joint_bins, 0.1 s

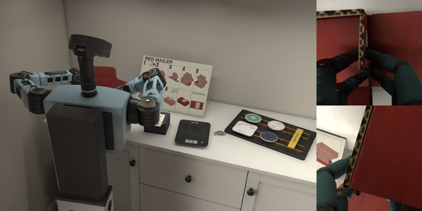R joints 95 0 -119 98 33 -85 12, 532 37 68, 86 -8 -51, -7 96 -27, 24, tips 19 -18 130, 19 22 132, -19 1 128, -19 -13 135. L joints 82 53 -93 95 83 -80 -46, 498 254 16, 2 1 -100, -1 100 1, 0, tips 18 -1 126, 19 -14 128, -19 -5 129, -19 8 130. Torso joints 729. Base. Camera -1089 -471 1056, 85 14 -51, 17 -99 1

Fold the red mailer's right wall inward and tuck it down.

128 128 128 128 128 128 128 49 128 128 128 128 128 128 128 128 128 128 128 128 128 128 128 128 128 128 128 0 128 128 128 128 128 128 128 128 128 128 128 128 128 128 128 128
